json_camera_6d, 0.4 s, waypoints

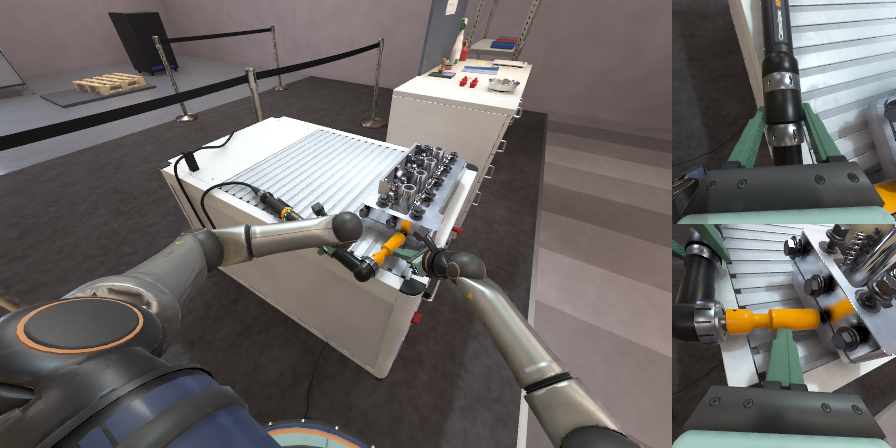R 175 80 690, -33 -4 94, 83 -48 27, 0. L -24 63 731, -21 24 95, 69 -66 32, 51. Camera 562, 0 -74 -68
{"right": {"position": [0.175, 0.080, 0.690], "rotation": [-0.444, -0.876, -0.189, 0.834, -0.481, 0.269], "gripper": 0.000}, "left": {"position": [-0.024, 0.063, 0.731], "rotation": [-0.697, -0.717, 0.027, 0.686, -0.655, 0.316], "gripper": 0.051}}

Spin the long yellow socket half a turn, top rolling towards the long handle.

{"right": {"position": [0.162, 0.060, 0.688], "rotation": [-0.518, -0.852, -0.071, 0.815, -0.518, 0.259], "gripper": 0.000}, "left": {"position": [-0.024, 0.064, 0.730], "rotation": [-0.690, -0.724, 0.030, 0.692, -0.646, 0.321], "gripper": 0.041}}
